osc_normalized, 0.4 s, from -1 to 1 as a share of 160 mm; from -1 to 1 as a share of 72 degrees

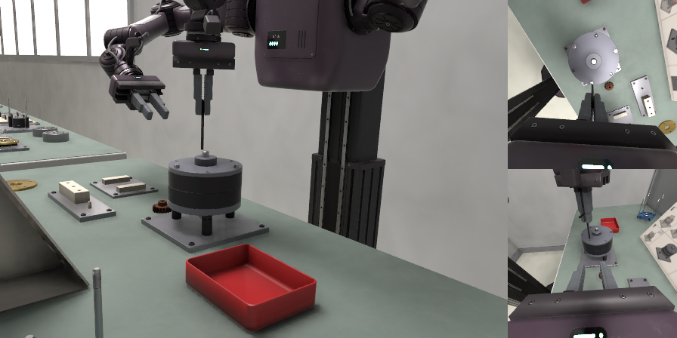R 385 -139 191, -1 88 -47, 100 1 0, 28. L 375 22 214, 0 0 -100, 86 -50 0, 5. Base. Camera 855 725 293, -64 -74 -22, -76 65 4

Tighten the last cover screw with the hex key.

[0.000, 0.000, 0.000, 0.000, 0.000, 0.000, 0.49, 0.000, -0.001, -0.026, 0.001, 0.002, 0.005, 1.00, 0.000, 0.000, 0.000]
